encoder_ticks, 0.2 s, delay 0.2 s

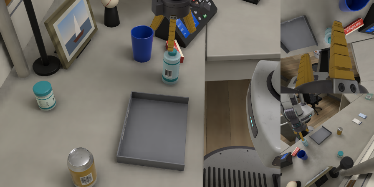R joints 26 30 115 35 -26, 399 -164 938, 0 0 -100, 1 -100 0, 101. Torso joints 505. Camera 378 623 1541, 10 -67 -74, -99 -15 0
2342,2386,3359,2448,1748,101,505

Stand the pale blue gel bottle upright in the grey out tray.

2370,2461,3387,2345,1711,101,505
